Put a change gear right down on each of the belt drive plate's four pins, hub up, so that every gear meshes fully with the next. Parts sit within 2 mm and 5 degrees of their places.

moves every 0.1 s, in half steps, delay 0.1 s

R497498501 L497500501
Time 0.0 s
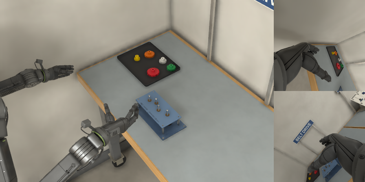C545 R472726459505498600600507495081t513490603i518589604m503589605r489590602l476588586e385758387 L402788581599513507512456411080t513510603i518411604m503411605r489410602l476412586e293774526

B503498499
B509494497
B518488495
B527483492
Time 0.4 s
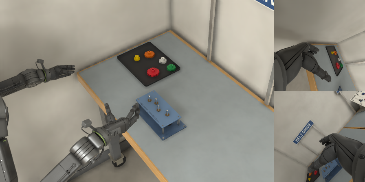C545 R475725458506498600600506494081t513490603i518589604m503589605r489590602l476588586e389758386 L406788581599513507511456411080t513510603i518411604m503411605r489410602l476412586e299774527

B536477489
L509502501 B543472487
B548469486
B551467485
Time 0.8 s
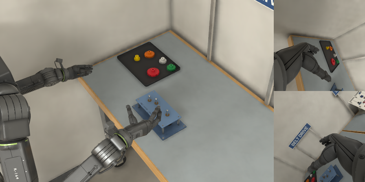C545 R497726453510498599599507490081t513490603i518589604m503589605r489590602l476588586e408758385 L433788579599513503508456411080t513510603i518411604m503411605r489410602l476412586e323774529

B554465484
B555464483
B555464484
B552465485
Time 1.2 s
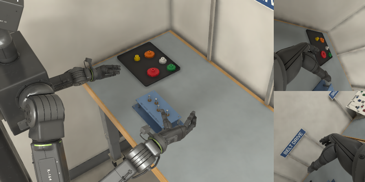C545 R525726446515498599599507485081t513490603i518589604m503589605r489590602l476588586e432758382 L467788575599513498504456410080t513510603i518411604m503411605r489410602l476412586e354774530

B548468485
B543472487
B537476489
B529481491
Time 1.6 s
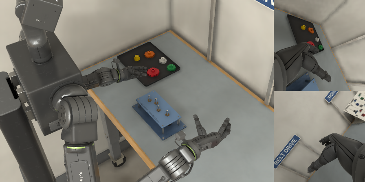C545 R548726439519498598598507481081t513490603i518589604m503589605r489590602l476588586e451758379 L495788570599513494500456410080t513510603i518411604m503411605r489410602l476412586e380774530

B520487494
B511493497
hold
hold
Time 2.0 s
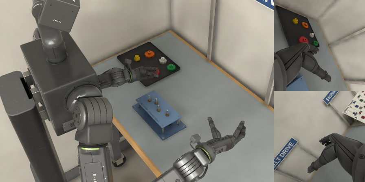C545 R554726436520498598598507480081t513490603i518589604m503589605r489590602l476588586e457758378 L503788568599513493499456410080t513510603i518411604m503411605r489410602l476412586e387774529

hold
hold
hold
hold
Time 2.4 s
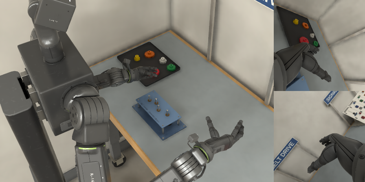C545 R554726437520498598598507480081t513490603i518589604m503589605r489590602l476588586e457758378 L502788568599513493499456410080t513510603i518411604m503411605r489410602l476412586e387774530

hold
hold
hold
L500496500503502502500
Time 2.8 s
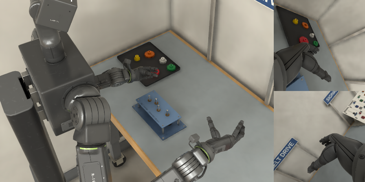C545 R554726437520498598598507480081t513490603i518589604m503589605r489590602l476588586e457758378 L502788568599513493499456410080t513510603i518411604m503411605r489410602l476412586e387774530

L506492494511510505500e502498513
L514482488525520508500e501496526
L522474479541534513500e502494543
L527466472559546519500e502490562
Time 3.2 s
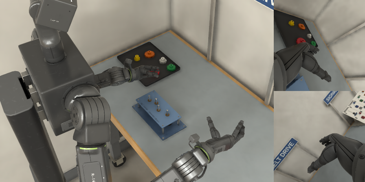C545 R554726437520498598598507480081t513490603i518589604m503589605r489590602l476588586e457758378 L505786566597519485492468406080t513510603i518411604m503411605r489410602l476412586e388774533

L527462463573556523500e502484578
L523462458587564527500e501476590
L518464455598570527500e502466600
L508470456608574526500e502458604
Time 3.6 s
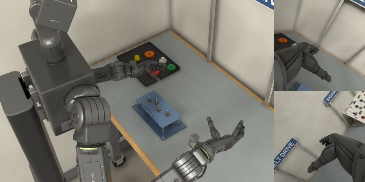C545 R554726437520498598598507480081t513490603i518589604m503589605r489590602l476588586e457758378 L509781559583545468460510409080t513510603i518411604m503410605r489410602l476412586e388771547

L498478461614574525500e501450606
L486486468615574523500e500444603
L479492478612570519500e500438596
L473496486605566517500e498436588
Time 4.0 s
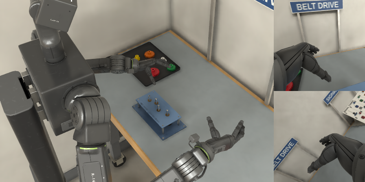C545 R554726437520498598598507480081t513490603i518589604m503589605r489590602l476588586e457758378 L508779553562575478425549456080t513510603i518411604m503410605r489410602l476412586e389762564

L471498494595558513500e498438576
L472500499580550511500e498444562
L475500503563540508500e497454547
L481500505545530506500e497464536
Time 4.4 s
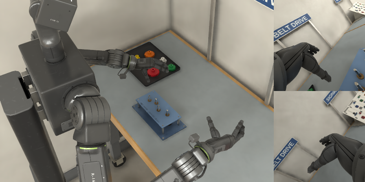C545 R554726437520498598598507480081t513490603i518589604m503589605r489590602l476588586e457758378 L503779553553585502416553508080t513510603i518411604m503410605r489410602l476412586e388753574

L486500503528518503500e498476522
Le500488512
L496498500504504500500
hold
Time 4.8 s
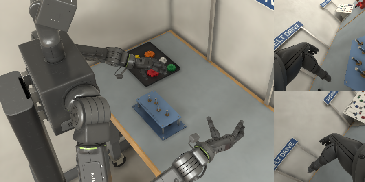C545 R554726437520498598598507480081t513490603i518589604m503589605r489590602l476588586e457758378 L502779554552585508416550521080t513510603i518411604m503410605r489410602l476412586e388750577

hold
hold
hold
hold
L496498500
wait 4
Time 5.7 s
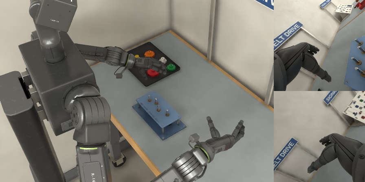C545 R554726437520498598598507480081t513490603i518589604m503589605r489590602l476588586e457758378 L501779554552585508416550522080t513510603i518411604m503410605r489410602l476412586e388750578

Lr500503501
Li501500500m501500500r500520500l501510505
Li502500500r501549484l504536503
Lm502500500r502551462l506553484
Lr502532458l504542462
Ll502518465
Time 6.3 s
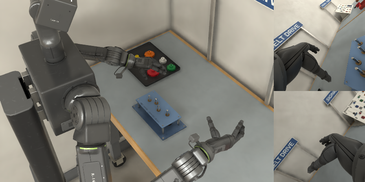C545 R554726437520498598598507480081t513490603i518589604m503589605r489590602l476588586e457758378 L501779554552585508416550522080t513510603i520411604m505410605r491464577l481460581e388750578

Ll500501481
Lr500500495l501500495
L500498504500498500500t500497501i500507501m500504500r500500496l500500496
L506498525500492500500t500491501i500512501m500509500
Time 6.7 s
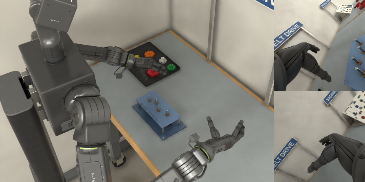C545 R554726437520498598598507480081t513490603i518589604m503589605r489590602l476588586e457758378 L501779554552585508416550521080t513511603i520411604m505411605r492467558l482468553e388750578

L515498549501482498500t500489501i500514501m500512500
L523500577501472498500t500489500i500512500m500512500
L530502598501466498500t500489500i500511500m500512500
L534506610502462497500t500488500i500511500m500512500
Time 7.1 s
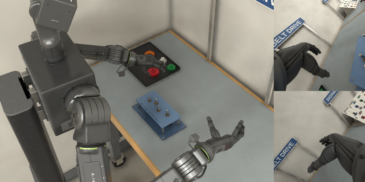C545 R554726437520498598598507480081t513490603i518589604m503589605r489590602l476588586e457758378 L505779563552585514414550512059t513498604i520428606m505424605r492467556l482467550e389752576

L536514613502460497500t500487500i500504500m500512500
L536530613504458498500t500490500i500505500m500505500
L535544608504460498500t500497500m500505500
L532560601504462498500i500501500m500501500
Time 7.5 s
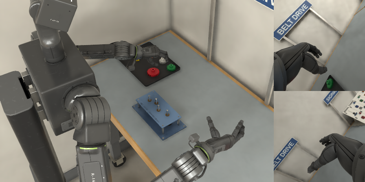C545 R554726437520498598598507480081t513490603i518589604m503589605r489590602l476588586e457758378 L511782583548584526415551493036t513484605i520436606m505436605r492467556l482467550e396758571

L529572595501466498500t501490498i500506499m500507498r500499499l501500499
L527576587501468498500t500498500i500501500m500501500r500499500l501500500
L523572577501472498500
L520562564503476499500
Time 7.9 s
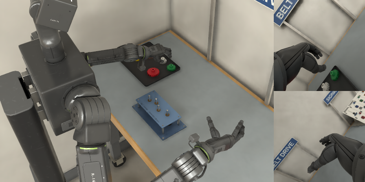C545 R554726437520498598598507480081t513490603i518589604m503589605r489590602l476588586e457758378 L517794600543583535418552476028t513480604i520440605m505440605r492466555l482467550e407765564

L514548546503482499500
L508530526503488499500
hold
hold
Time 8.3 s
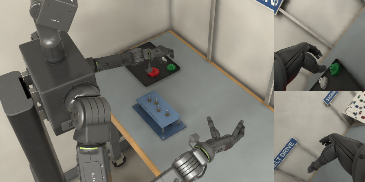C545 R554726437520498598598507480081t513490603i518589604m503589605r489590602l476588586e457758378 L519802607540583540421553469031t513483605i520439606m505439605r492466556l482467550e413767559

hold
L497500501
hold
hold
L501502503491500506500
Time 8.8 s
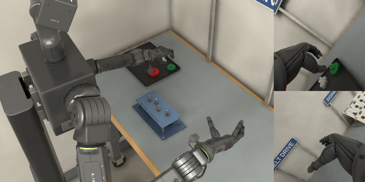C545 R554726437520498598598507480081t513490603i518589604m503589605r489590602l476588586e457758378 L519802608540582540421553469031t513483605i520439606m505439605r492466556l482467550e413767558

L504504505484500514500
L508508510475500522500
L509510512472502527500
L509512512468502530500
